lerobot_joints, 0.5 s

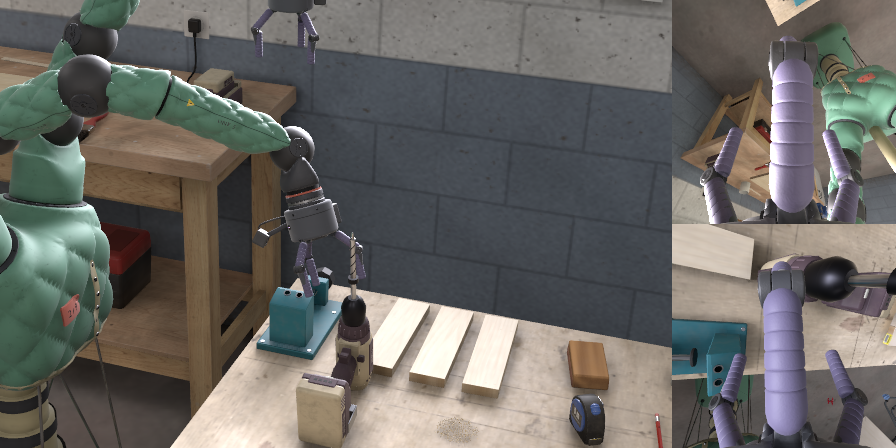R joints -17 43 15 66 -50 54 -2, 715 -79 170, 38 -23 -90, 62 -66 43, 102. L joints -15 24 -2 61 -20 102 11, 536 201 473, 0 0 -100, 0 -100 0, 102. Torso joints 255. Camera 1226 -1658 1120, -27 85 -45, 95 32 2
{"right_j1.pos": -17.5, "right_j2.pos": 43.2, "right_j3.pos": 14.5, "right_j4.pos": 65.7, "right_j5.pos": -49.7, "right_j6.pos": 53.8, "right_j7.pos": -1.9, "right_grip.pos": 100, "left_j1.pos": -14.8, "left_j2.pos": 24.0, "left_j3.pos": -2.5, "left_j4.pos": 60.9, "left_j5.pos": -19.9, "left_j6.pos": 102.0, "left_j7.pos": 11.3, "left_grip.pos": 100, "t1.pos": 255.0}

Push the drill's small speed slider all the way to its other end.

{"right_j1.pos": -17.0, "right_j2.pos": 44.2, "right_j3.pos": 15.0, "right_j4.pos": 65.2, "right_j5.pos": -51.5, "right_j6.pos": 52.1, "right_j7.pos": -2.1, "right_grip.pos": 100, "left_j1.pos": -14.7, "left_j2.pos": 24.0, "left_j3.pos": -2.5, "left_j4.pos": 60.8, "left_j5.pos": -19.9, "left_j6.pos": 102.1, "left_j7.pos": 11.3, "left_grip.pos": 100, "t1.pos": 255.0}
